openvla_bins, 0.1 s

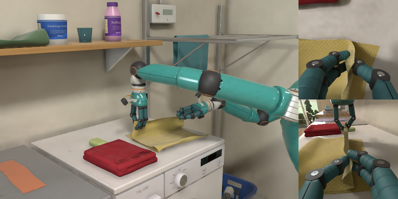R 144 79 1442, -84 29 -46, -53 -23 82, 0, tips 0 -6 146, 12 6 148, -12 7 148. L -47 108 1313, -3 96 28, -61 -24 76, 0, tips 0 5 147, 12 -5 147, -12 -4 148. Camera 1317, 0 -97 -23

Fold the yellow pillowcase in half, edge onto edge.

124 130 132 123 131 125 0 128 128 128 128 128 128 128 128 128 125 131 132 129 128 128 0 128 128 128 128 128 128 128 128 128
